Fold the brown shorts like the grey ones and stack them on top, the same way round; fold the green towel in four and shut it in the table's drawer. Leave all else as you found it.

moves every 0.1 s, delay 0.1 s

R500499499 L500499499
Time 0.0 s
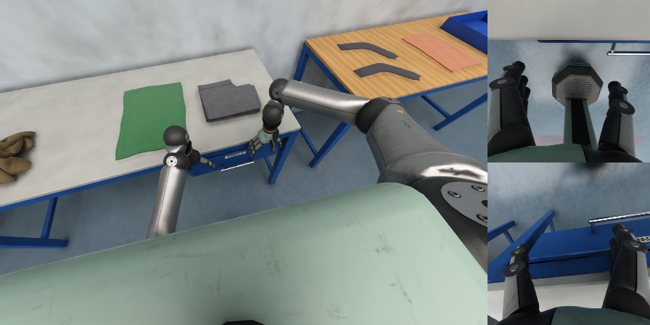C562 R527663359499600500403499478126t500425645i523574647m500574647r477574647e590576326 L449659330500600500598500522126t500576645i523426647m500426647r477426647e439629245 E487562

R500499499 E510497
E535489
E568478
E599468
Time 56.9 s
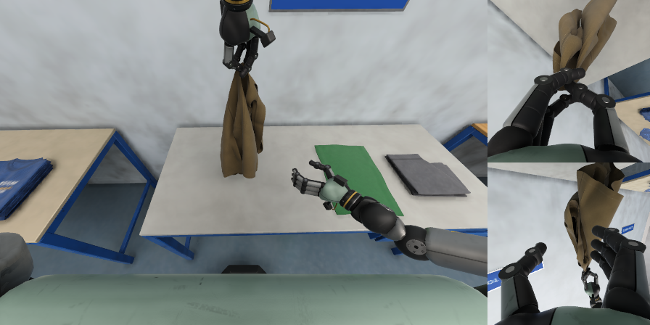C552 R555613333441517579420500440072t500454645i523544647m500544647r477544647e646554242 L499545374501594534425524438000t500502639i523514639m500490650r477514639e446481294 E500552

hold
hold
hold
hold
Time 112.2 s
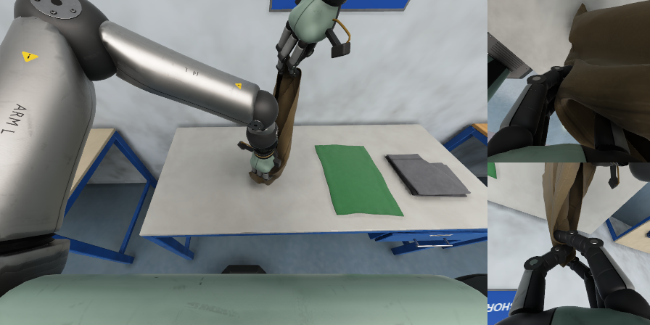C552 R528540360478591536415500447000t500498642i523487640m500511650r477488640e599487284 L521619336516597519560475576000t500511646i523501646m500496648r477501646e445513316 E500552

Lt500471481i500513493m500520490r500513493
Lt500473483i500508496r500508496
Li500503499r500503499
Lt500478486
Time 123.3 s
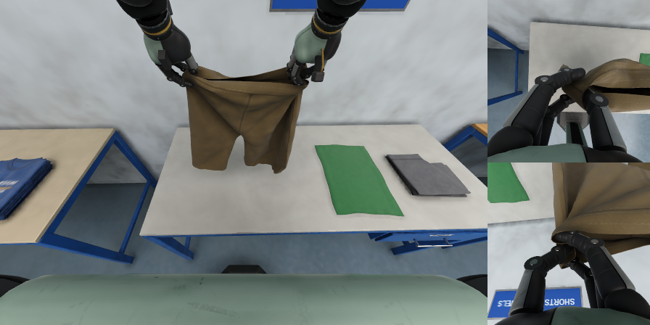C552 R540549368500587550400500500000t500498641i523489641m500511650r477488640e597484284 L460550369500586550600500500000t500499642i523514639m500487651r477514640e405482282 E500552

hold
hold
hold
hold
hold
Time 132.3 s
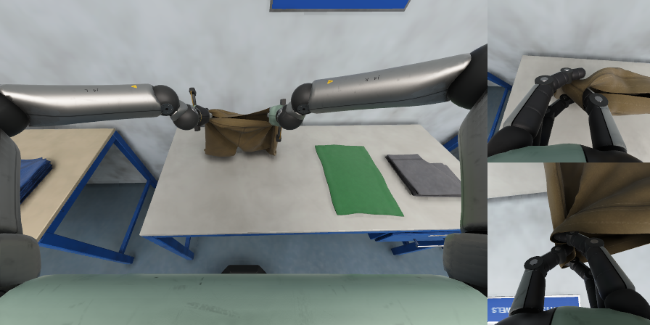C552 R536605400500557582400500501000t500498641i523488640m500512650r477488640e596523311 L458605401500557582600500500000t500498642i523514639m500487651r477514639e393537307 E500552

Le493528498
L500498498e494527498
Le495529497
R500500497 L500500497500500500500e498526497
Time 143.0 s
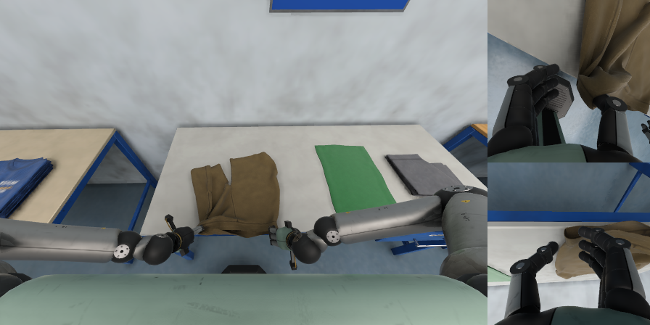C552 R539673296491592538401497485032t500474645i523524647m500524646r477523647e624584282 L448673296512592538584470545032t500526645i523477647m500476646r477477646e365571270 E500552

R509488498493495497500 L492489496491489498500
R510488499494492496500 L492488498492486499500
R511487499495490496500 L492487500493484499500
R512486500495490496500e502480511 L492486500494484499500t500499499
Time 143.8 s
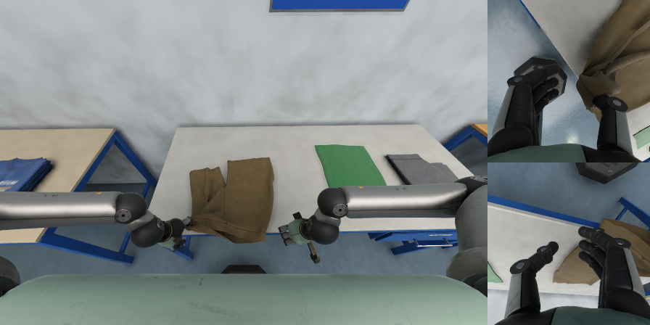C552 R549662295492598521408501461032t500474645i523524647m500524646r477523647e626572286 L441662295504597522556479580031t500525644i523477647m500476646r477477646e367563278 E500552

R513485502495491497500 L491485502494485500500
R514484502495491497500e505479500 L491485502494486499500
R514485503496492497500e505477501 L491485503495487499500
R514485503496492497500e505475501 L491485504495487500500t500500501
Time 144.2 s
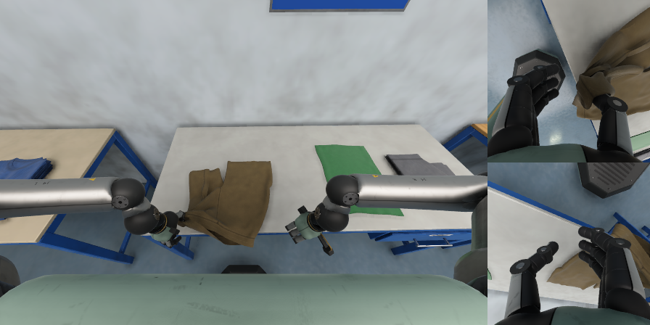C552 R555655296494599513414502448032t500474645i523524647m500524646r477523647e630563285 L436655296501599514537486592031t500525644i523477647m500476646r477477646e367558279 E500552

R513486503496493497500e504476502 L491485504495488500500
R513486504496493498500e504477499 L491485504496489499500
R513486504496493498500e503479498 L492486504496489499500
R512486504497494498500e502478499 L492486504496490500500
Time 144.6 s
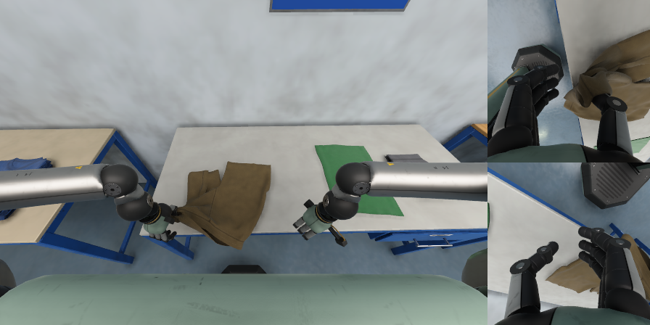C552 R561649298497600506421501439032t500474645i523524647m500524646r477523647e632553284 L432649298500600507520493598032t500526645i523477647m500476646r477477646e365553277 E500552

R511488505497495498500e500482500 L493487505497491500500
R511488505497494498500e502486498 L493488506497491499500e499488498
R511489504498495498500e502490497 L493489505497492499500t500500499e499487498
R510490504498496498500e501489498 L494489504497493500500e499489500
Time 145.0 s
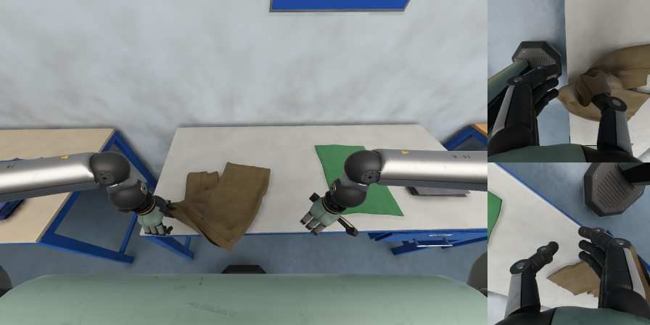C552 R566644300499600502427500432032t500474645i523524647m500524646r477523647e633546283 L429644301500600502506498600032t500526645i523477647m500476646r477477646e364549276 E500552

R506494502e500493500 L497493501
Re498497502 L499497500500499500500
hold
Lt500499500
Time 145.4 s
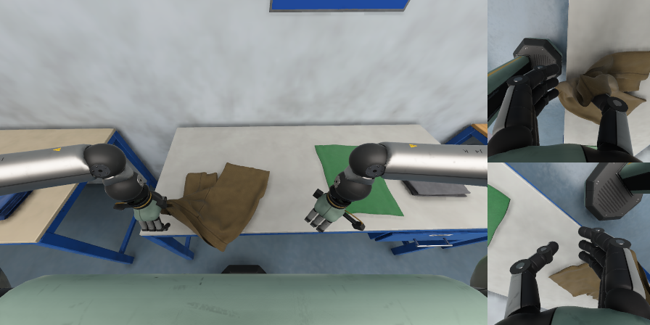C552 R568642301500600500429500430032t500474645i523524647m500524646r477523647e633544283 L428642302500600500501500600032t500526645i523477647m500476646r477477646e364547276 E500552

hold
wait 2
R500500499500499500500 L500500500
hold
R500500499
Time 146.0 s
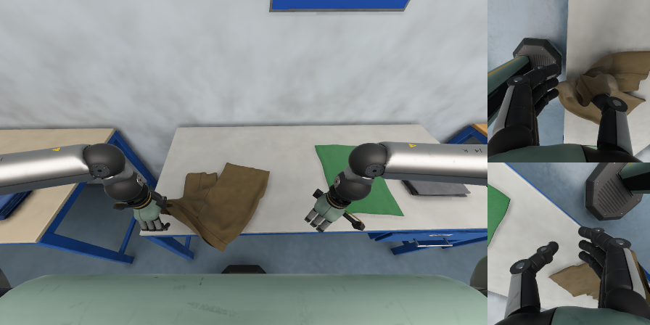C552 R568642301500600500429500429032t500474645i523524647m500524646r477523647e633544283 L428642302500600500501500600032t500526645i523477647m500476646r477477646e364547276 E500552

hold
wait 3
L501499500 B500500501
B500499503
L501499501 B501499504
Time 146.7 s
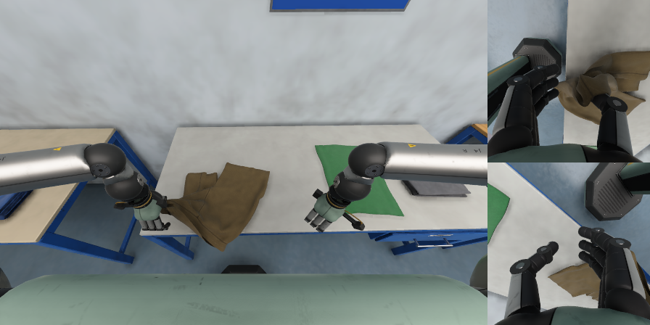C552 R568642301500600500429500429032t500474645i523524647m500524646r477523647e633544283 L428642302500600500501500600032t500525645i523477647m500476646r477477646e365547276 E500552

L502499501500501500500 B501499505
L503499502 B501498506
L502499502500502500500 B501497508
L503498502 B501497509
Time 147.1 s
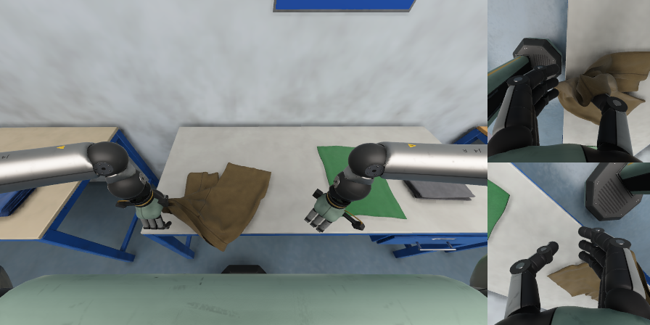C552 R568642301500600500429500429032t500474645i523524647m500524646r477523647e633544283 L429642303500600500503500600032t500525645i523477647m500476646r477477646e366547278 E500552

L504498503501502500500 B501497510
L504499503501502500500 B501497511
L503499503500503500500 B501497512
L504499504500503500500 B502497513
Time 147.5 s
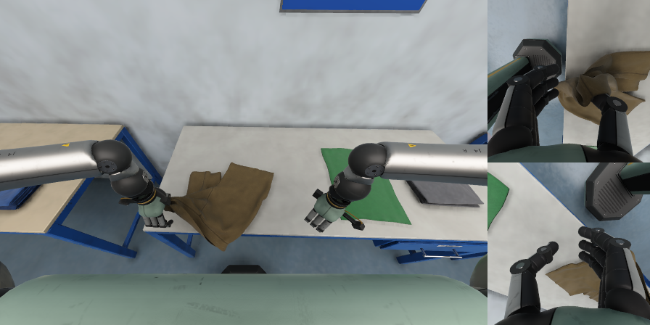C552 R568642301500600500429500429032t500474645i523524647m500524646r477523647e633544283 L430642305500600500507500600032t500525645i523477647m500476646r477477646e367547280 E500552

L505499505500503500500 B502496515
L505499505500503500500 B502495516
L506499505500503500500 B502495517
L507499505501503500500 B502495518
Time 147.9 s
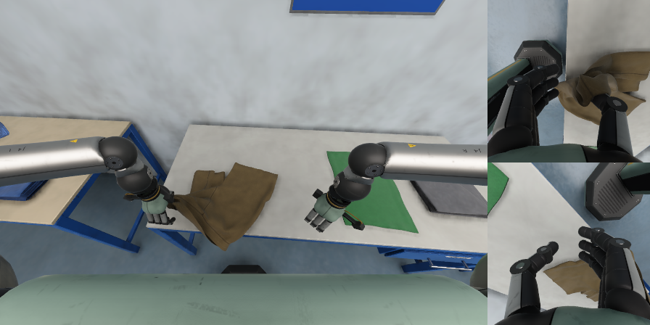C552 R568642301500600500429500429032t500474645i523524647m500524646r477523647e633544283 L433642308500600500511501599032t500525645i523477647m500476646r477477646e369547284 E500552

L506499505501503499500 B502495518
L506499505500504499500 B502495519
L507499506500504500500 B502494521
L507499507500504500500 B503494521
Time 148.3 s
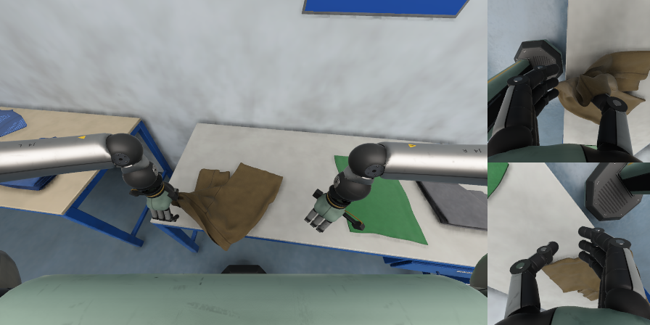C552 R568642301500600500429501429032t500474645i523524647m500524646r477523647e633544283 L436642311500600500517500599032t500525645i523477647m500476646r477477646e371547287 E500552

L508499506500505500500 B503494522
L509499506500505500500t500499501 B503494522
L508499506501504500500 B503493523
L508499506501504500500 B503493523
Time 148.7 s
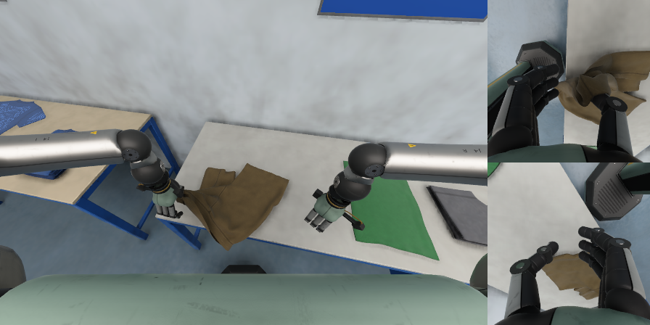C552 R568642301500600500429500429032t500474645i523524647m500524646r477523647e633544283 L439642314500600500524500597032t500525645i523477647m500476646r477477646e375547292 E500552

L509499506500505500500 B502494523
L510499506500505500500e510496512 B503494524
L510499506500504499500t500500499 B503493524
L509499506500504499500 B503493524
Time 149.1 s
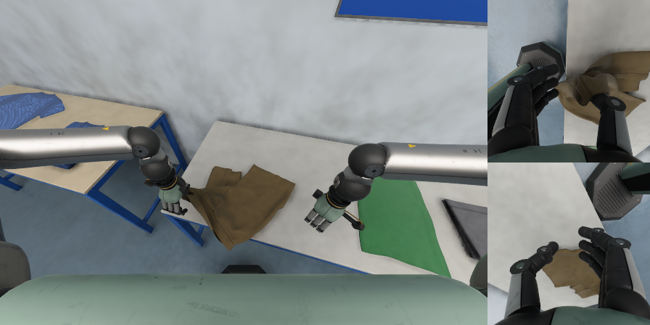C552 R568642301500600500429501429032t500474645i523524647m500524646r477523647e633544283 L444642317500600500531500595031t500525646i523477647m500476646r477477646e379546296 E500552

L510499506501505500500 B503493525
L510498506501505500500 B503493525
L510499505500505500500 B503493525
L510499505500505500500 B503493524
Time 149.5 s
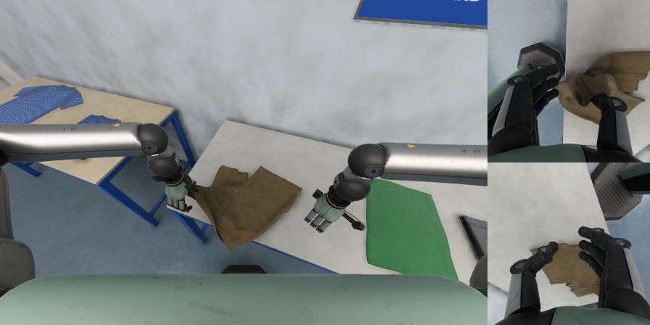C552 R568642301500600500429500429032t500474645i523524647m500524646r477523647e633544283 L448642320500600500538500592032t500525645i523477647m500476646r477477646e383546300 E500552

L510499505500505500500 B503493524
L510499505500505500500t500500499 B503493525
L510499504501504500500 B503494524
L509499504501504499500 B503494522
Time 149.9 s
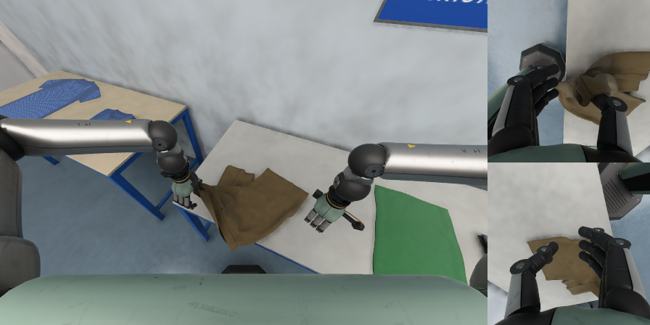C552 R568642301500600500429500429032t500474645i523524647m500524646r477523647e633544283 L452642323500600500545500589032t500525645i523477647m500476646r477477646e387546304 E500552

L509499503500505499500 B503494522
L509499503500504500500 B503494523
L510499503500504500500 B502494522
L509499503500504500500 B502494521
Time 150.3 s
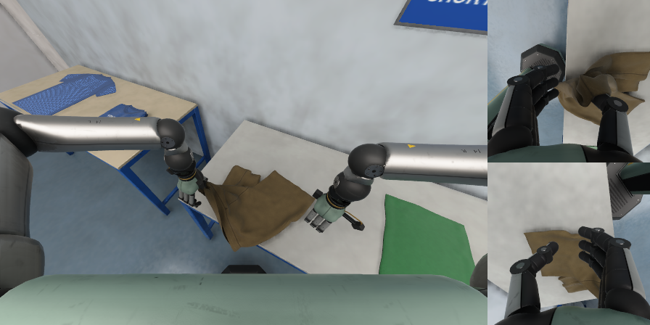C552 R568642301500600500429500429032t500474645i523524647m500524646r477523647e633544283 L457642325500600500551500586032t500526644i523477647m500476646r477477646e391546307 E500552

L509499503500504500500t500500501 B503494520
L508499503501504500500 B503494519
L508499502501504500500 B502495519
L508499502500503499500 B502495518
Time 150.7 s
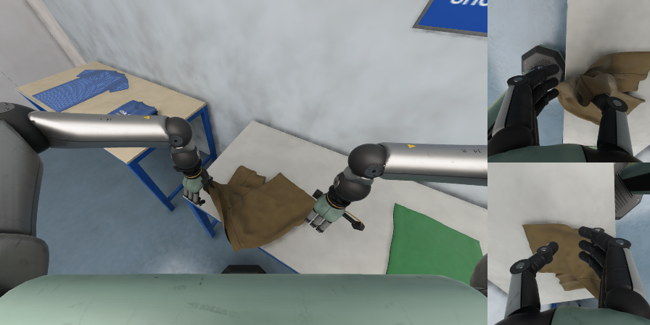C552 R568642301500600500429500429032t500474645i523524647m500524646r477523647e632544283 L461642326500600500556500583033t500526645i523477647m500476646r477477646e394546309 E500552

L507498501500503499500 B502495517
L507499501500503500500t500499500 B502495516
L507499501500503500500 B502496515
L506499501500503500500 B502496514
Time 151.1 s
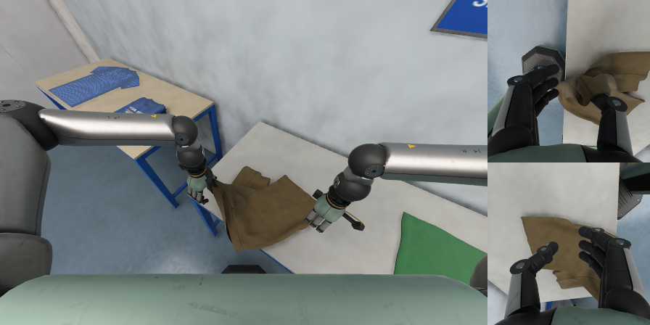C552 R568642301500600500429500429032t500474645i523524647m500524646r477523647e633544283 L464642327500600500560500580032t500526645i523477647m500476646r477477646e398546311 E500552

L505499501 B501496513
L504499501501502500500 B501497512
L504498500501502499500t500499499 B501498510
L503498499500502499500 B501498509
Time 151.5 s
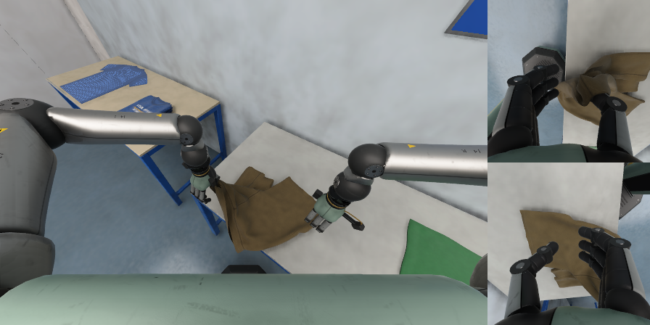C552 R568642301500600500429500429032t500474645i523524647m500524646r477523647e632544283 L466642328500600500563500578032t500526645i523477647m500476646r477477646e399546313 E500552

L503499500500502500500 B501497508
L503500500 B501498507
L502499500500501500500 B501499505
L501499499 B501499504
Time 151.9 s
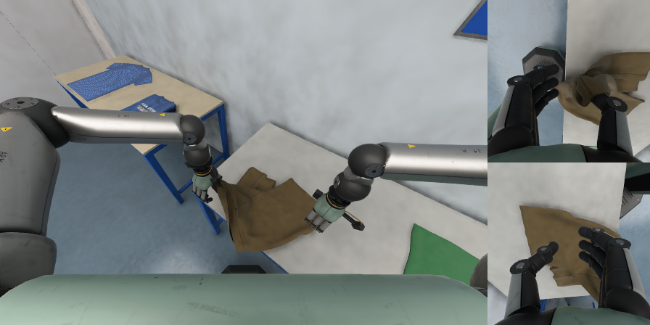C552 R568642301500600500429500429032t500474645i523524647m500524646r477523647e632544283 L468642328500600500564500577031t500525645i523477647m500476646r477477646e401546313 E500552

B500499503
L500499499
Lt500501500
hold
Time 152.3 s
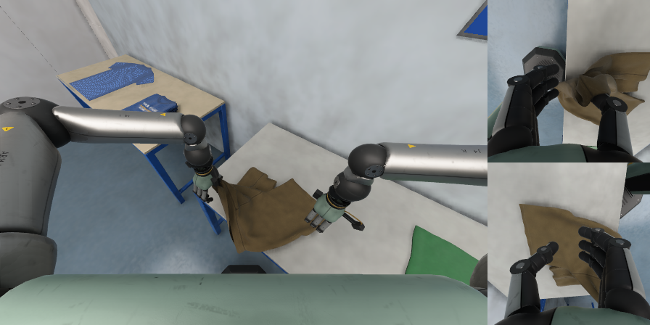C552 R568642301500600500429500429032t500474645i523524647m500524646r477523647e633544283 L468642329500600500565500576031t500525645i523477647m500476646r477477646e402546313 E500552

L499499499
hold
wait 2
L500503502501503499500
L500507507502506498500t500499500e499500500
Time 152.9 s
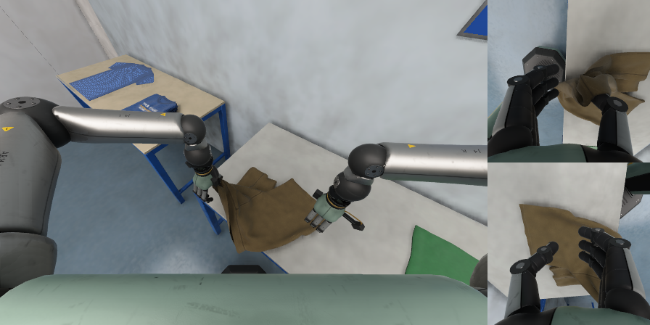C552 R568642301500600500429500429032t500474645i523524647m500524646r477523647e633544283 L468642329500600500565500576032t500526645i523477647m500476646r477477646e401547313 E500552

L500510509502508498500t500499501e500499501
L499511511503509497500
L499513511503510496500
L499514512503510496500
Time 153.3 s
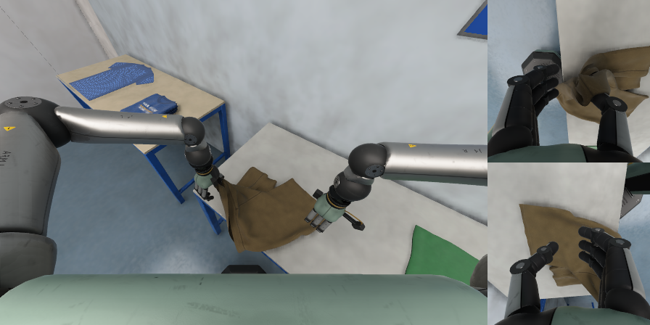C552 R568642301500600500429500429032t500474645i523524647m500524646r477523647e633544283 L469647334504600503574495567032t500525645i523477647m500476646r477477646e400548313 E500552

L499515513504512496500
L498517513504513496500
L497518513504513496500t500500499
L497518513505513496500
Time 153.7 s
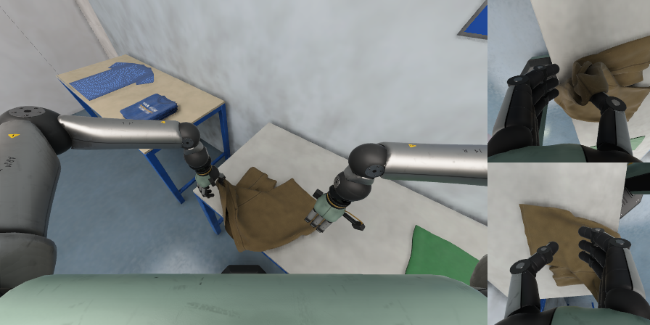C552 R568642301500600500429500429032t500474645i523524647m500524646r477523647e633544283 L469655340510599506585488552031t500525646i523477647m500476646r477477646e398552312 E500552

L496518512506513495500
L495518511507514495500t500501500
L494519509507514496500
L495518509507514496500
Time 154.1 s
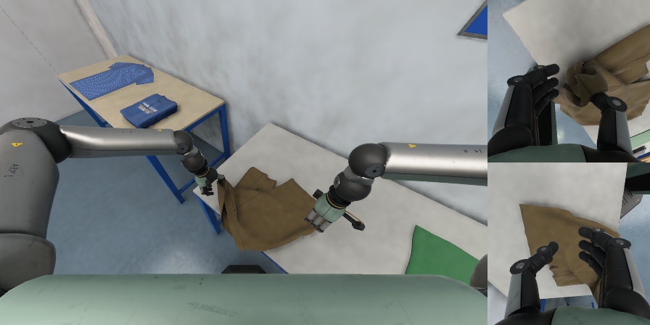C552 R568642301500600500429500429032t500474645i523524647m500524646r477523647e633544283 L467663345519598512593479531031t500525645i523477647m500476646r477477646e394557309 E500552

L495518508507513496500t500501500
L495516508507512496500
L495515507506511496500
L496513506505510497500
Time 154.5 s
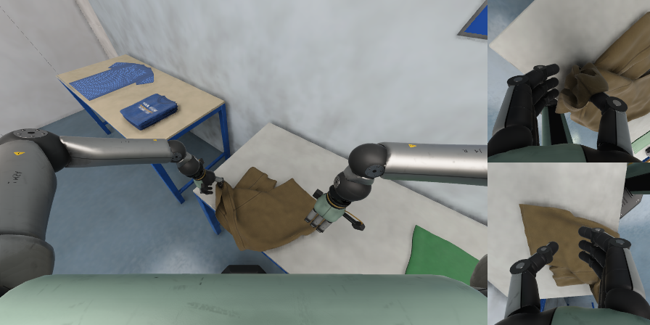C552 R568642301500600500429500429032t500474645i523524647m500524646r477523647e633544283 L465671350527595516595471510032t500525645i523477647m500476646r477477646e391561306 E500552

L495512504505509498500
L496509503504507498500
L497505501502504498500
L499501500501501499500
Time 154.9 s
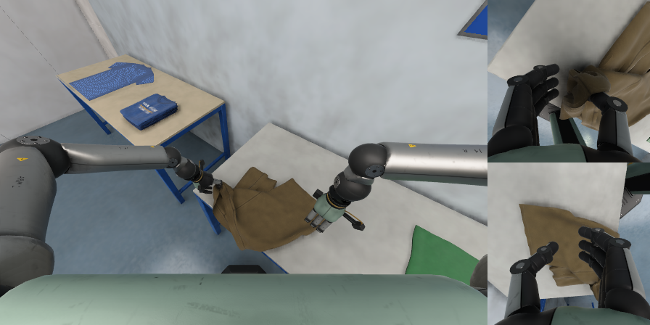C552 R568642301500600500429500429032t500474645i523524647m500524646r477523647e633544283 L464676352532593518595468497032t500526645i523477647m500476646r477477646e391563305 E500552

hold
hold
hold
E498502
E487510
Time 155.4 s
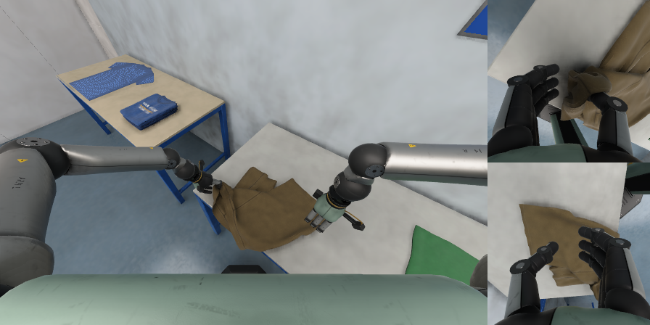C552 R568642301500600500429500429032t500474645i523524647m500524646r477523647e633544283 L464676352533593519594467496032t500526645i523477647m500476646r477477646e390563304 E500552

E472521
E465526
E473520
hold
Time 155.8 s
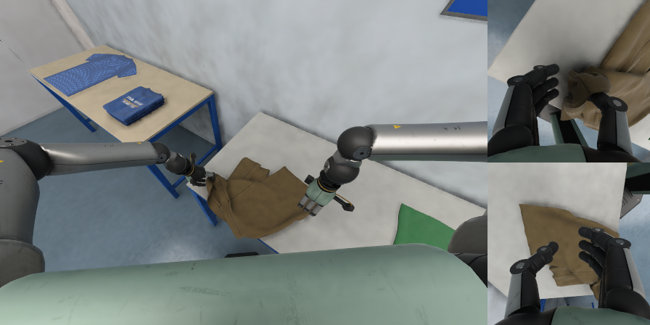C556 R560641309500600500437500422032t500474645i523524647m500524646r477523647e627543298 L451675349531593522594467507032t500526645i523477647m500476646r477477646e383562294 E494557

hold
hold
hold
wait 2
R497499503500497500500t500498500i500502500m500502500r500503500
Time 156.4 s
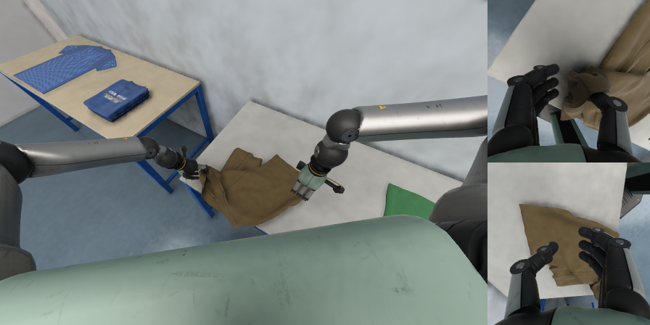C558 R557640312500600500440500420032t500474645i523524647m500524646r477523647e624542303 L447674348530593523594467510032t500526645i523477647m500476646r477477646e381562290 E492558

R493499508500494500500t500495500i500506500m500506500r500506500
R490500512500492500500t500494500i500507500m500506500r500507500
R490500513500491500500i500505500m500505500r500505500
R489500514500490500500
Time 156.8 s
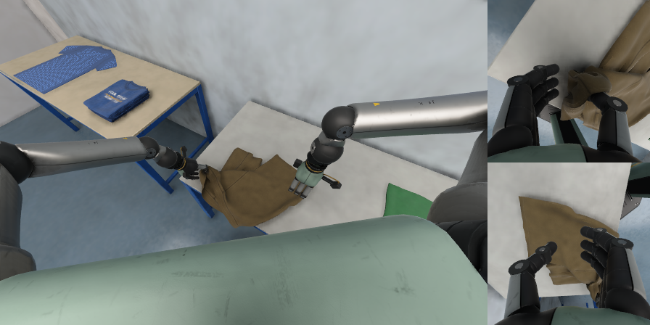C558 R554640316500600500448500415041t500470645i523529647m500529646r477529647e621542307 L447674348530593523594467510032t500526645i523477647m500476646r477477646e381562290 E492558

R488501515500489500500
R488501515500489500500
R487501516500488500500
R486502518500487500500
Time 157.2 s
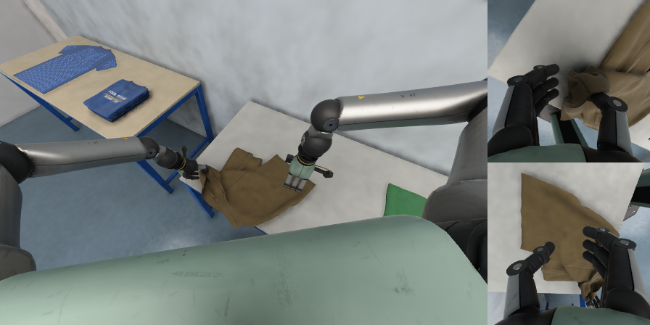C558 R549641323500600500463500407044t500468645i523530647m500530646r477531647e615542312 L447674348530593523594467510032t500526645i523477647m500476646r477477646e381562290 E492558

R485503519501487500500e482498514
R484504520501486500500e482498514
R484504520500486500500e480498514
R484504520500486500500
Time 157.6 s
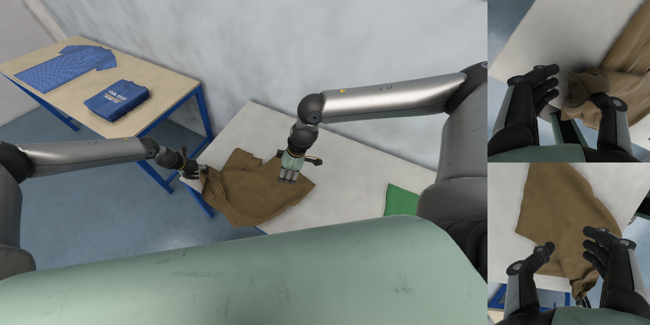C558 R543643332500600500483500401044t500468645i523530647m500530646r477531647e607541318 L447675348530593523594467510032t500526645i523477647m500476646r477477646e381562290 E492558

R483505522500485500500
R482506522500484500500
R482505522500484501500
R482505522500484501500
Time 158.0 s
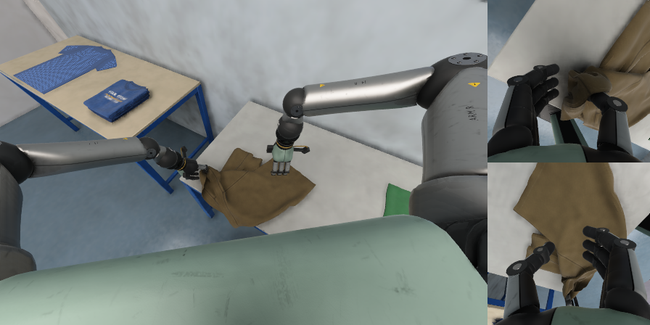C558 R535646342500600499507499400044t500468645i523530647m500530646r477531647e597542324 L447675347530593523594467510032t500526645i523477647m500476646r477477646e381562290 E492558

R482506522500484500500
R482507522501484500500
R481508522501484500500
R482509521501484500500
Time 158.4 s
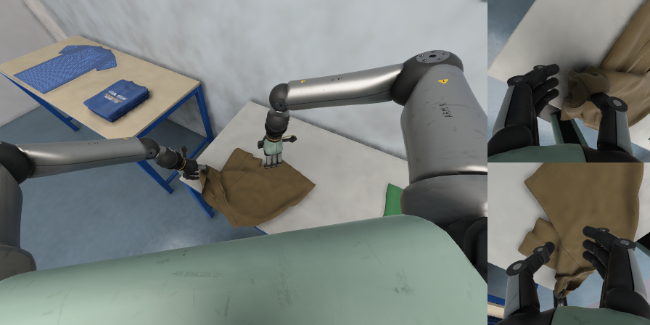C558 R527649352500600499531500405044t500468645i523530647m500530646r477531647e586543328 L447675347530593523594467510032t500526645i523477647m500476646r477477646e381562290 E492558

R482510521500485500500
R483511521500485500500
R484511520500485500500
R484512519501486501500
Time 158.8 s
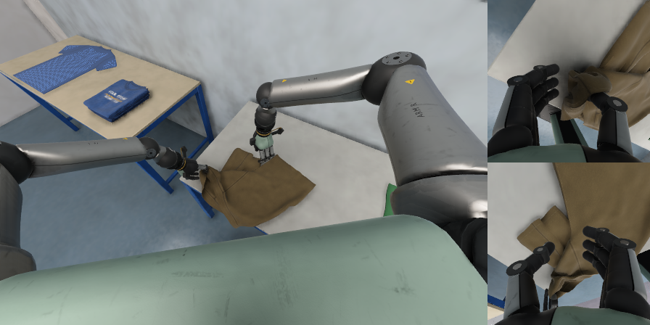C558 R520654361500600499550499413044t500468645i523530647m500530646r477531647e577545331 L448675347530593523594467510032t500526645i523477647m500476646r477477646e382562290 E492558

R484512518501487501500
R485511517501487500500
R485511516501487500500
R487511515500489500500
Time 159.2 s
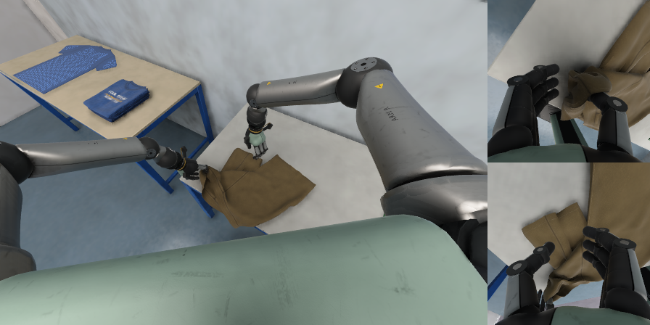C558 R512660371500600500569500428044t500468645i523530647m500530646r477531647e562550332 L448675347530593523594467510032t500526645i523477647m500476646r477477646e382562290 E492558

R488510514500490500500
R489510513501490500500
R490510511501490500500
R491508510500492500500
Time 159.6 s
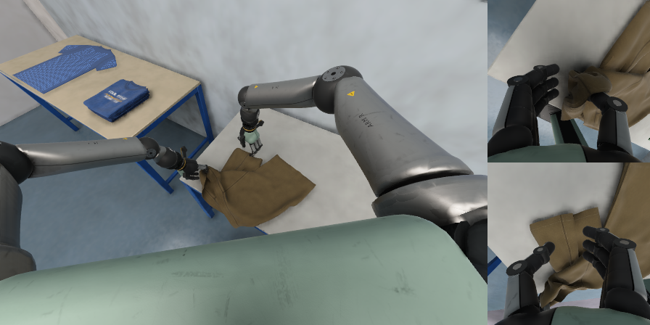C558 R507664377500600499579500438044t500468645i523530647m500530646r477531647e553553332 L448675347530593523594467510032t500526645i523477647m500476646r477477646e382562290 E492558

R492506508500493500500
R496504504
hold
hold
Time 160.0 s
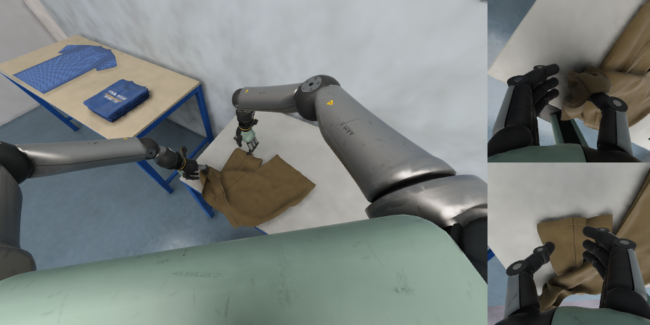C558 R503668381500600499585499447044t500468645i523530647m500530646r477531647e545556331 L448675347530593523594467510032t500526645i523477647m500476646r477477646e382562290 E492558

hold
R501499499
R501500499
R502508498
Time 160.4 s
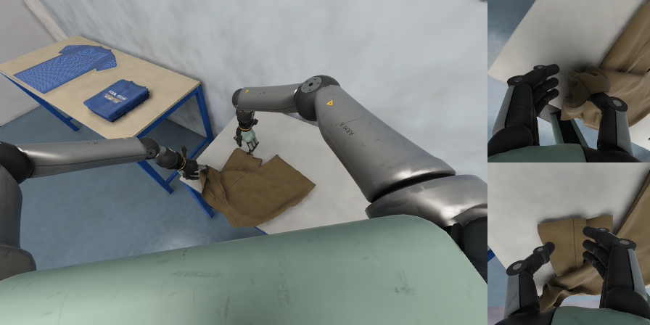C558 R503668381500600500585500447044t500468645i523530647m500530646r477531647e545557331 L448675347530593523594467510032t500526645i523477647m500476646r477477646e382562290 E492558

R502516498
R502519498501500501500
R503517498
R503511498
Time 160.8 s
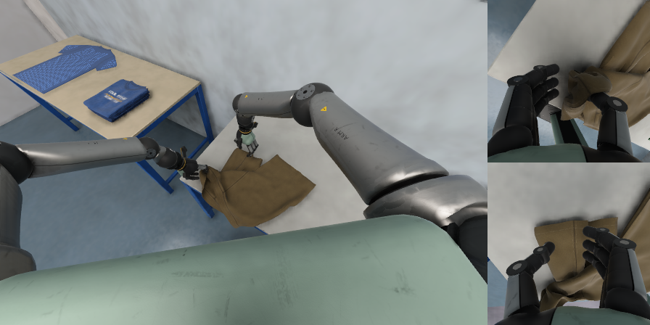C558 R504675381500600500585500447044t500468645i523530647m500530646r477531647e543562329 L448675347530593523594467510032t500526645i523477647m500476646r477477646e382562290 E492558

hold
hold
hold
hold
hold
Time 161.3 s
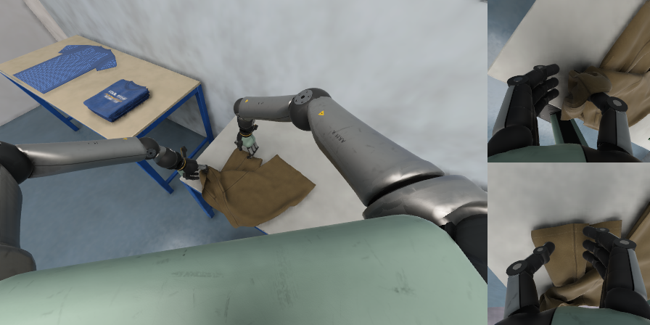C558 R504677381500600500585501447044t500468645i523530647m500530646r477531647e543563329 L448675347530593523594467510032t500526645i523477647m500476646r477477646e382562290 E492558

R503498498
hold
hold
hold
R501500499
